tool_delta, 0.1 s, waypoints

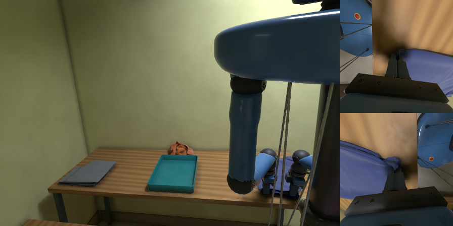R 584 716 947, -1 98 19, -20 18 -96, 4. L 460 716 978, 6 98 17, 19 -17 97, 7. Base. Camera 746, -2 25 97, 100 7 0

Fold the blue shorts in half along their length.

R500499474494501499496 L500500474504500500498 B500500500
